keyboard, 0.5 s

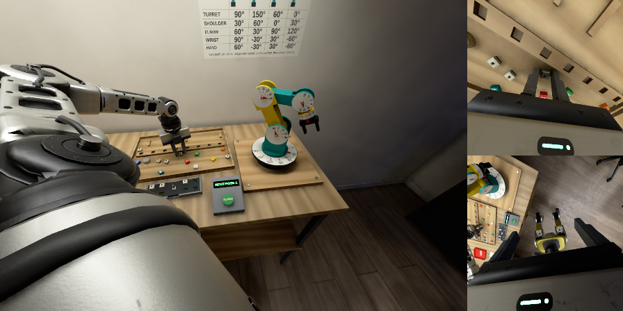R 284 -54 144, 0 100 0, 71 0 -71, 110. L -234 455 509, 0 100 0, 86 0 51, 25. Base. Head 45 43. Camera 482, 0 68 73, 100 0 0

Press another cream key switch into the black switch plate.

L> d1 r9 x17
